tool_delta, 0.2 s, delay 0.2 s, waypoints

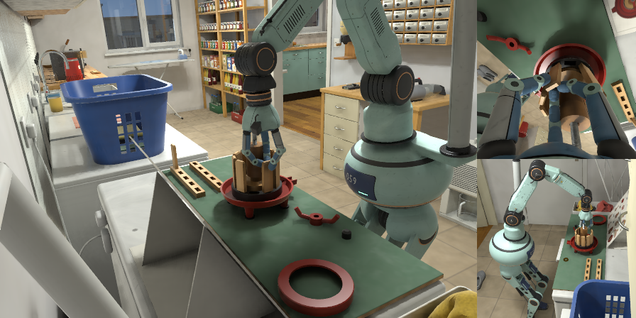R 47 326 847, 5 100 -1, -77 5 63, 13, tips 0 -20 146, 2 9 141, -14 3 145. Base. Camera 473, -2 34 94, 100 6 0

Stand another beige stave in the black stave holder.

R500500500500500500516t500496500i515502505m493510501 B499500500
